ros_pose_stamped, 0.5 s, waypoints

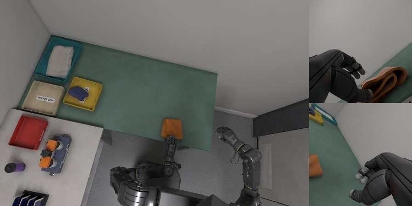R 447 -184 242, 25 24 -94, 67 66 34, 21, tips 13 22 105, 17 56 105, 4 56 105, -11 56 102, -23 58 92. L 388 36 48, 79 3 -61, -61 -2 -79, 30, tips 12 -18 105, 18 -61 106, 3 -61 105, -11 -61 103, -23 -63 92. Base. Camera 217 255 1213, 32 -4 -95, 21 -97 11
right_pose: {position: {x: 0.4473, y: -0.1836, z: 0.2418}, orientation: {x: 0.380, y: 0.908, z: 0.160, w: 0.070}}
right_gripper: {position: 0.0207}
right_thumb: {thumb_x: 0.0128, thumb_y: 0.0225, thumb_z: 0.1046}
right_index: {index_x: 0.0174, index_y: 0.0557, index_z: 0.1053}
right_middle: {middle_x: 0.0037, middle_y: 0.0558, middle_z: 0.1050}
right_ring: {ring_x: -0.0108, ring_y: 0.0564, ring_z: 0.1023}
right_little: {little_x: -0.0233, little_y: 0.0576, little_z: 0.0917}
left_pose: {position: {x: 0.3882, y: 0.0360, z: 0.0483}, orientation: {x: -0.648, y: 0.622, z: -0.303, w: 0.317}}
left_gripper: {position: 0.0303}
left_thumb: {thumb_x: 0.0122, thumb_y: -0.0179, thumb_z: 0.1049}
left_index: {index_x: 0.0178, index_y: -0.0607, index_z: 0.1056}
left_middle: {middle_x: 0.0035, middle_y: -0.0610, middle_z: 0.1052}
left_ring: {ring_x: -0.0106, ring_y: -0.0606, ring_z: 0.1026}
left_little: {little_x: -0.0229, little_y: -0.0628, little_z: 0.0919}
base: {forward: 0.0000, left: 0.0000, turn_left: 0.000}

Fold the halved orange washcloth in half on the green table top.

right_pose: {position: {x: 0.4473, y: -0.1831, z: 0.2418}, orientation: {x: 0.380, y: 0.908, z: 0.160, w: 0.069}}
right_gripper: {position: 0.0208}
right_thumb: {thumb_x: 0.0129, thumb_y: 0.0224, thumb_z: 0.1047}
right_middle: {middle_x: 0.0038, middle_y: 0.0556, middle_z: 0.1049}
right_little: {little_x: -0.0232, little_y: 0.0576, little_z: 0.0917}
left_pose: {position: {x: 0.4232, y: 0.0424, z: 0.0492}, orientation: {x: -0.648, y: 0.622, z: -0.303, w: 0.318}}
left_gripper: {position: 0.0300}
left_thumb: {thumb_x: 0.0123, thumb_y: -0.0179, thumb_z: 0.1049}
left_little: {little_x: -0.0229, little_y: -0.0630, little_z: 0.0919}
